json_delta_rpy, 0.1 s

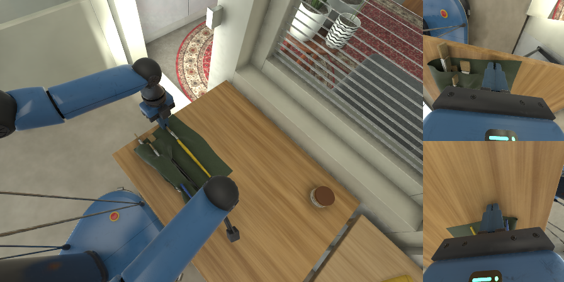R 400 -161 18, 0 3 -100, -100 0 0, 2. L 458 154 22, 1 -14 -99, 100 6 0, 4. Base. Camera 293 -200 679, 35 27 -90, 76 -65 9

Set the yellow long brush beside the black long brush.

{"right": {"grip": 0.00}, "left": {"position": {"x": 0.7, "y": 4.8, "z": -0.1}, "grip": 0.00}}
